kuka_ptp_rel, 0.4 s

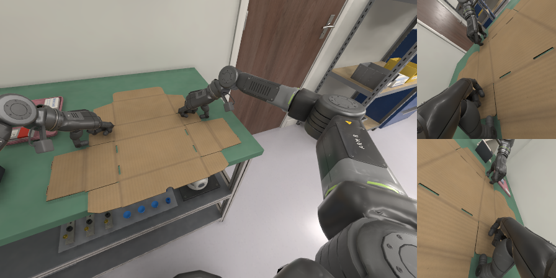R joints 93 56 -87 75 115 -52 -61, 622 -307 -1, 23 -2 -97, 40 91 7, 28, tips 17 17 107, 16 76 108, 6 43 75, -10 40 66, -21 39 60. L joints 81 19 -61 64 84 -63 -48, 658 35 -1, 22 -3 -98, -19 98 -8, 29, tips 16 -16 107, 16 -76 107, 6 -44 74, -10 -40 66, -21 -39 60. Torso joints 180. Base. Head -32 38. Camera 151 -47 442, 56 -41 -72, -52 -85 9

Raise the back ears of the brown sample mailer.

R: PTP_REL {A1 0.10, A2 0.54, A3 1.50, A4 0.20, A5 1.66, A6 -0.97, A7 -0.91}
R: GRIP(25.0)
L: PTP_REL {A1 0.28, A2 0.33, A3 1.48, A4 0.41, A5 1.56, A6 -0.55, A7 -0.48}
L: GRIP(13.6)
L: SET_thumb({thumb_x 0.5, thumb_y -1.1, thumb_z -0.1})
